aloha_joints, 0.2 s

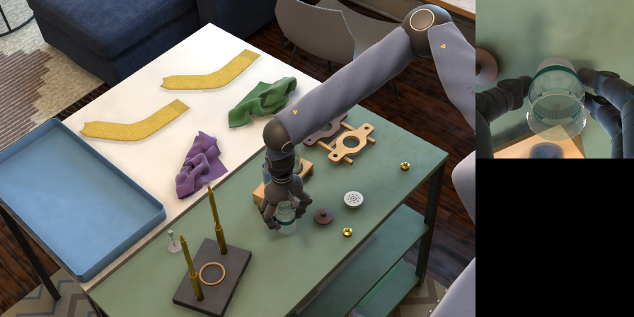R joints 104 16 -122 100 -61 9 99, 727 -9 62, 0 0 -100, 28 96 0, 48, tips 0 -36 176, 15 34 178, -15 36 178. Torso joints 685. Camera -234 614 1576, 60 -31 -73, -56 -82 -11
[1.812, 0.286, -2.123, 1.753, -1.065, 0.149, 1.722, 0.32, 0.000, -0.036, 0.176, 0.015, 0.034, 0.178, -0.015, 0.036, 0.178, 0.685]

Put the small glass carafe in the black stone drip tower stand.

[1.849, 0.295, -2.103, 1.769, -1.088, 0.182, 1.727, 0.22, 0.000, -0.023, 0.173, 0.015, 0.024, 0.176, -0.015, 0.025, 0.176, 0.685]
